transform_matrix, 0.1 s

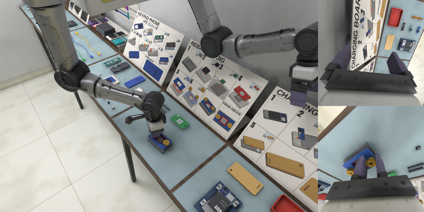R 274 -60 49, 0 1 -100, -94 34 0, 24. L 616 273 329, 38 0 -93, 0 -100 0, 94. Base. Camera 683 -358 747, -54 43 -73, 62 79 0
right matrix: -0.342 -0.940 0.003 0.274 -0.940 0.342 0.010 -0.060 -0.010 0.000 -1.000 0.049; gripper: 0.024
left matrix: 0.927 -0.001 0.376 0.616 -0.002 -1.000 0.002 0.273 0.376 -0.002 -0.927 0.329; gripper: 0.094
base: 0.000 0.000 0.000

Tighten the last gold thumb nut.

right matrix: -0.656 -0.755 0.007 0.274 -0.755 0.656 0.008 -0.060 -0.010 0.000 -1.000 0.049; gripper: 0.022
left matrix: 0.926 -0.001 0.376 0.617 -0.002 -1.000 0.002 0.273 0.376 -0.002 -0.926 0.329
